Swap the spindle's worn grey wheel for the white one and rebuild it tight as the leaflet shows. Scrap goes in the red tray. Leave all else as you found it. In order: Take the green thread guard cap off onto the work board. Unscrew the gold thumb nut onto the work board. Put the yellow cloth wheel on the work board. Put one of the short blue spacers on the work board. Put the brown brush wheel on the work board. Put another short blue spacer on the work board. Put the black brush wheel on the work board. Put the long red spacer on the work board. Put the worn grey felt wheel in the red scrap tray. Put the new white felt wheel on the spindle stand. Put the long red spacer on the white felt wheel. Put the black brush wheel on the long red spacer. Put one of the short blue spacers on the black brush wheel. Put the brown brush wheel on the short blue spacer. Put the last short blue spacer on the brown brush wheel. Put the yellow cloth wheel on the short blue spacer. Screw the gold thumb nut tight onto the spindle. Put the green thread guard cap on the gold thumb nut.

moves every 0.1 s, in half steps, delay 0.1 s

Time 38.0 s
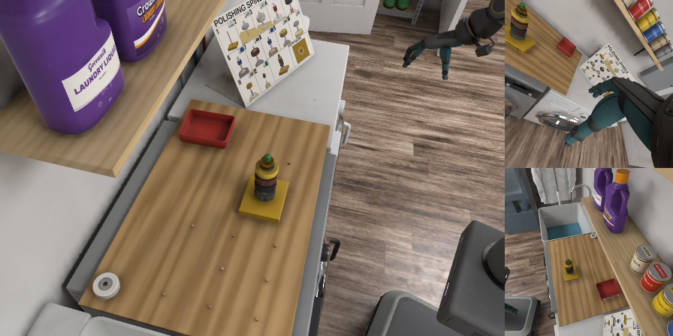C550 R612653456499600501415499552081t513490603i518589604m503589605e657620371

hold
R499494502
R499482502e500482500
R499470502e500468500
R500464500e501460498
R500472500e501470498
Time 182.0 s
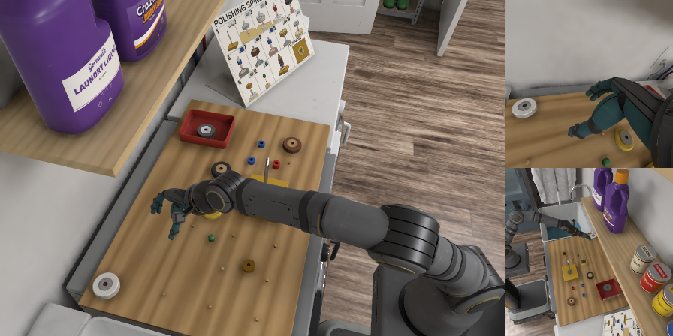C550 R456693365460588475446499584064t513501605i520577605m505577605e557632320

hold
R501498503500502500500t500499500i500502500m500502500
R502498501500504500500t500497500i500503500m500503500
R500496500500506500500i500503500m500503500
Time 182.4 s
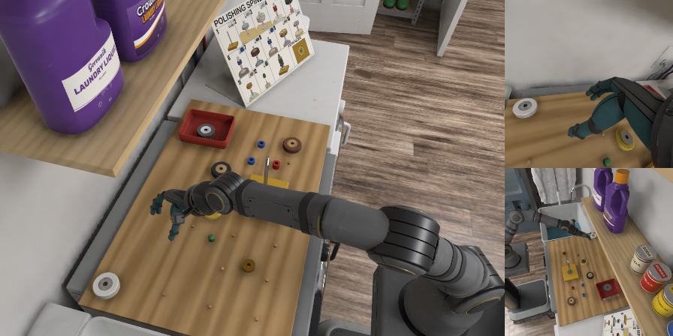C550 R456693364460588475446499584066t513500605i520578605m506578605e557632320

R498494499
R485494490498504504500
R466498474496504507500
R435502453492506514500
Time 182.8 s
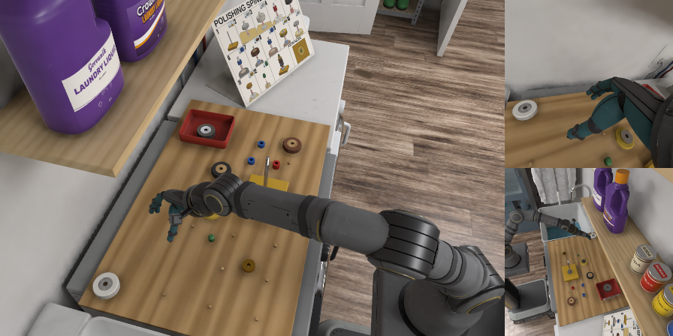C550 R456693364459588476448499585070t513498605i520580605m506580605e557633319

R408510435488508518500
R391530424485508524500
R390554421485508526500
R410586432488506521500
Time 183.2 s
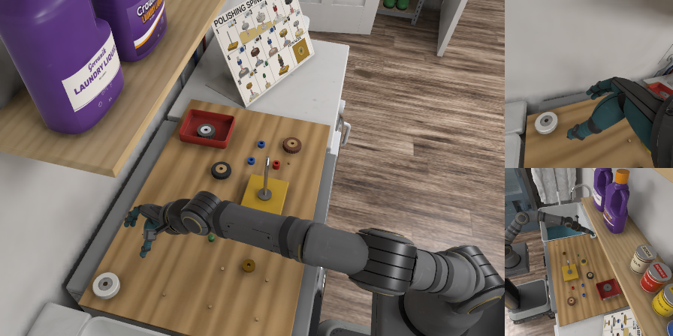C550 R441695353450582473452500588070t513498605i520581605m506581605e551640316

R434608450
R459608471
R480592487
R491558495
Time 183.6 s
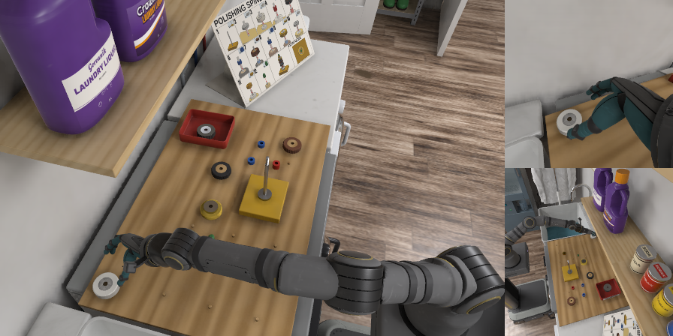C550 R430710345444577471454500589070t513498605i520581605m506581605e543655314

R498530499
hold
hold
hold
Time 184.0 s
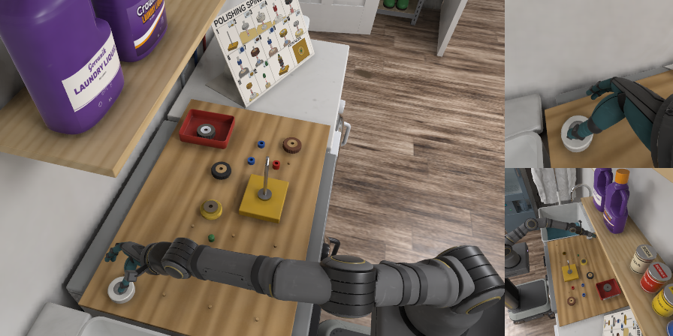C550 R429716345443577471454500589070t513498605i520581605m506581605e542659315

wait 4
R501498503
hold
hold
R513496498503500495500
R526496494506500489500
R546492487511498481500
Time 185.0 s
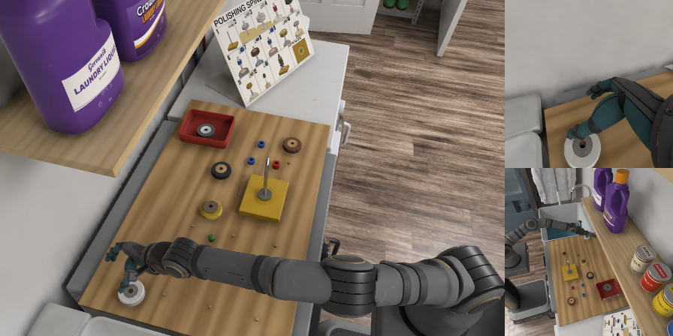C550 R430716345444577471454499589070t513498605i520581605m506581605e542659314

R561490481514498475500
R561490481514498475500
R553492483510500478500
R535494490506500485500
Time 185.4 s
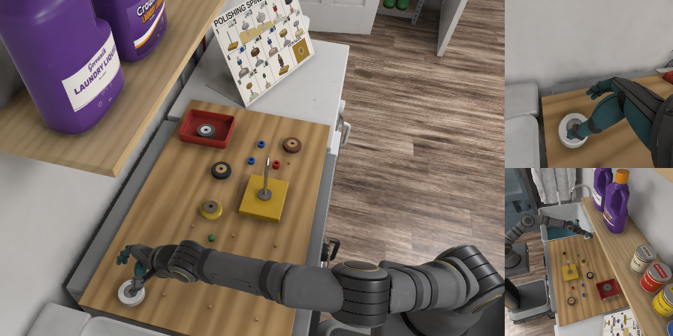C550 R437715343451584475453499588070t513498605i520581605m506581605e545654308

hold
hold
R502498501501500498500
hold
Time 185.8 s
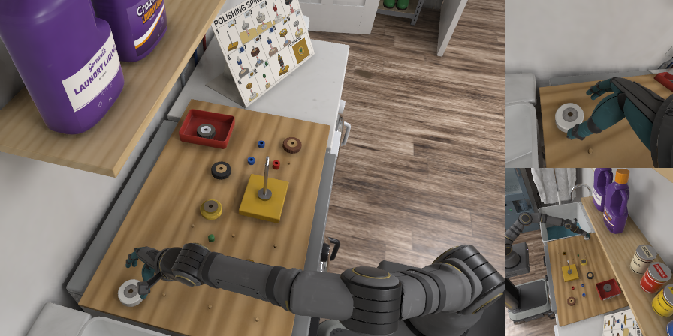C550 R443714341458588478453500588070t513498605i520581605m506581605e547652305

hold
R493512496
R486524492
R480540487
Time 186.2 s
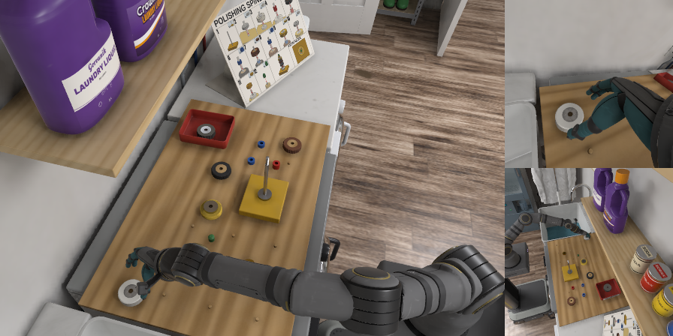C550 R442714341458588478453499588070t513498605i520581605m506581605e547652305

R476548485
R478548486
R481540489
R488528493
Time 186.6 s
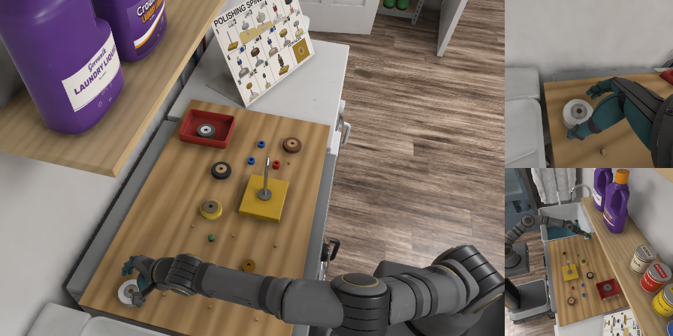C550 R439721339459588478453499588070t513498605i520581605m506581605e544659306

hold
hold
hold
hold
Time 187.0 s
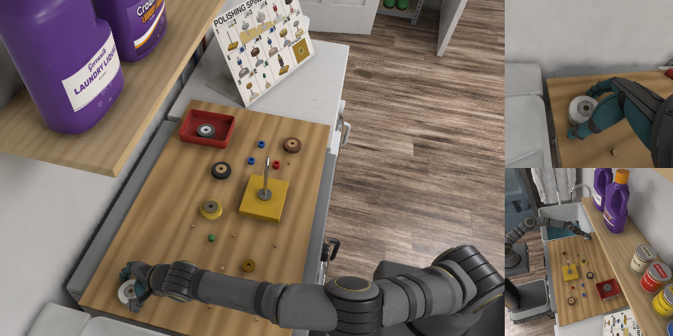C550 R437724337458588478453499588070t513498605i520581605m506581605e543662306

R504500505
R506500506
hold
hold
hold
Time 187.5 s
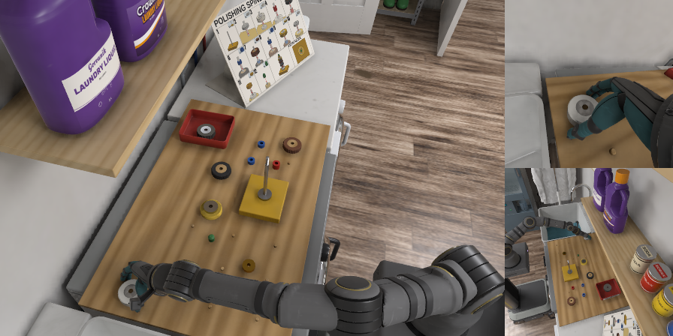C550 R438725338458588478453499588070t513498605i520581605m506581605e543662306

hold
Rt500505500i500495500m500494500
Rt500510500i500489500m500489500
Rt500511500i500489500m500489500
Rt500504500i500496500m500495500
